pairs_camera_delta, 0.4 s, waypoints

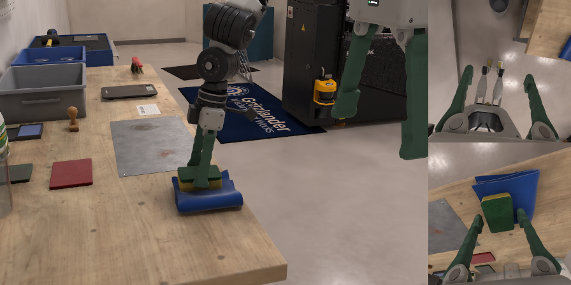R -37 65 999, -19 92 34, 18 37 -91, 83. L 190 -19 512, 1 93 37, -27 -36 89, 124. Camera 490, -1 -93 -37

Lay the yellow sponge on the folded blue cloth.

R: position x=-1 y=-65 z=-6 rotation rx=+0.0 ry=+0.1 rz=+0.0 | L: position x=+0 y=+0 z=+0
